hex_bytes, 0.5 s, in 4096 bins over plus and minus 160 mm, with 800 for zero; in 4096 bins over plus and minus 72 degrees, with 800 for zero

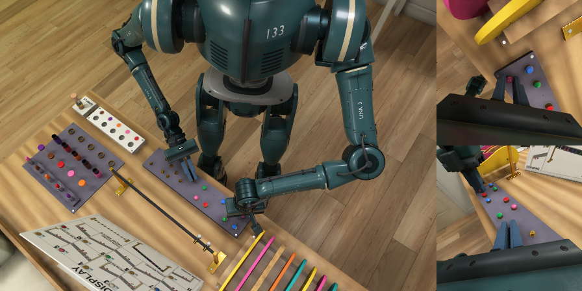R -115 1017 439, 38 48 -79, -90 0 -43, 6. L 52 1024 306, -1 100 0, -99 -1 -12, 16. Base. Camera 1037, -2 88 48, 100 3 0

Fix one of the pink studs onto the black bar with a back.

ADA87773B82B720911F147ED8A25C8762929869FFF800800800
